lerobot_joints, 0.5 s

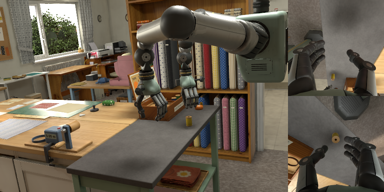R joints 108 14 -112 117 -64 9 57, 407 -16 117, -3 4 -100, -70 71 4, 44, tips 0 -31 145, 23 30 147, 0 30 147, -23 30 146. L joints 127 66 -125 121 -82 12 -41, 427 360 177, -2 0 -100, 100 -5 -2, 59, tips 0 39 145, 23 -37 147, 0 -38 147, -23 -38 147. Torso joints 802. Base. Camera -98 1359 526, 47 -85 -23, -88 -46 -10
{"right_j1.pos": 108.2, "right_j2.pos": 14.3, "right_j3.pos": -111.9, "right_j4.pos": 116.7, "right_j5.pos": -64.5, "right_j6.pos": 9.1, "right_j7.pos": 56.6, "right_grip.pos": 35, "right_thumb_x.pos": 0.0, "right_thumb_y.pos": -31.3, "right_thumb_z.pos": 145.2, "right_index_x.pos": 23.0, "right_index_y.pos": 30.0, "right_index_z.pos": 146.5, "right_middle_x.pos": 0.0, "right_middle_y.pos": 30.0, "right_middle_z.pos": 146.7, "right_ring_x.pos": -23.0, "right_ring_y.pos": 30.0, "right_ring_z.pos": 146.4, "left_j1.pos": 126.7, "left_j2.pos": 65.8, "left_j3.pos": -125.2, "left_j4.pos": 121.3, "left_j5.pos": -82.4, "left_j6.pos": 12.2, "left_j7.pos": -41.0, "left_grip.pos": 47, "left_thumb_x.pos": 0.0, "left_thumb_y.pos": 39.0, "left_thumb_z.pos": 145.3, "left_index_x.pos": 23.0, "left_index_y.pos": -37.5, "left_index_z.pos": 146.6, "left_middle_x.pos": 0.0, "left_middle_y.pos": -38.0, "left_middle_z.pos": 146.6, "left_ring_x.pos": -23.0, "left_ring_y.pos": -38.0, "left_ring_z.pos": 146.8, "t1.pos": 802.3, "forward.pos": 0.0, "left.pos": 0.0, "turn_left.pos": 0.0}

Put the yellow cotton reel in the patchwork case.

{"right_j1.pos": 101.9, "right_j2.pos": 12.0, "right_j3.pos": -116.0, "right_j4.pos": 112.6, "right_j5.pos": -62.4, "right_j6.pos": 3.5, "right_j7.pos": 53.6, "right_grip.pos": 35, "right_thumb_x.pos": 0.0, "right_thumb_y.pos": -31.2, "right_thumb_z.pos": 145.2, "right_index_x.pos": 23.0, "right_index_y.pos": 30.1, "right_index_z.pos": 146.4, "right_middle_x.pos": 0.0, "right_middle_y.pos": 29.6, "right_middle_z.pos": 146.6, "right_ring_x.pos": -23.0, "right_ring_y.pos": 30.1, "right_ring_z.pos": 146.3, "left_j1.pos": 126.7, "left_j2.pos": 65.8, "left_j3.pos": -125.1, "left_j4.pos": 121.4, "left_j5.pos": -82.5, "left_j6.pos": 12.2, "left_j7.pos": -40.9, "left_grip.pos": 48, "left_thumb_x.pos": 0.0, "left_thumb_y.pos": 39.4, "left_thumb_z.pos": 145.3, "left_index_x.pos": 23.0, "left_index_y.pos": -37.5, "left_index_z.pos": 146.6, "left_middle_x.pos": 0.0, "left_middle_y.pos": -38.3, "left_middle_z.pos": 146.6, "left_ring_x.pos": -23.0, "left_ring_y.pos": -38.3, "left_ring_z.pos": 146.8, "t1.pos": 802.3, "forward.pos": -0.1, "left.pos": 0.1, "turn_left.pos": 0.0}
